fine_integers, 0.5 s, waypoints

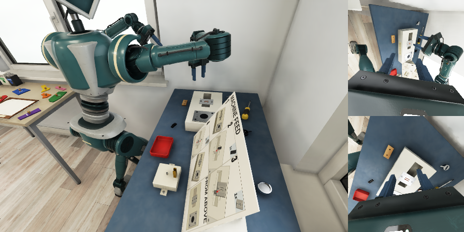R 393 -374 179, -2 -4 -100, 86 -50 0, 56. L 384 -119 322, 1 -70 -71, 0 -71 70, 55. Base. Camera -432 -653 577, 69 39 -62, 44 -89 -7
39306,-37365,17884,27085,15535,-599,5608,38419,-11908,32177,23619,15,64,5532,0,0,0

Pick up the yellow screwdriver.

39409,-52001,14652,30436,7362,-745,5908,38394,-11898,32182,23622,16,63,5532,-12,15,2
